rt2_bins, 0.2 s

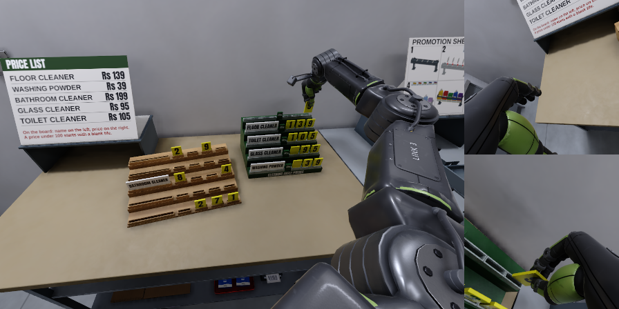R 501 -746 229, -12 -32 -94, 86 -50 6, 1, tips 15 39 124, 24 54 126, 6 55 125, -10 43 56, -22 42 51. L 450 275 335, 0 0 -100, -100 0 0, 96, tips 15 12 123, 21 -106 124, 4 -106 125, -13 -107 122, -28 -104 102. Base. Head -36 40. Camera 91 -51 569, 62 -45 -64, -59 -81 0

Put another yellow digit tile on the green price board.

0 127 129 125 128 126 120 255 128 128 128 128 128 128 128 128 128 128 128 128 128 128 128 128 128 128 128 128 128 0 128 128 128 128 128 128 128 128 128 128 128 128 128 128 128 128 128 128 128 128
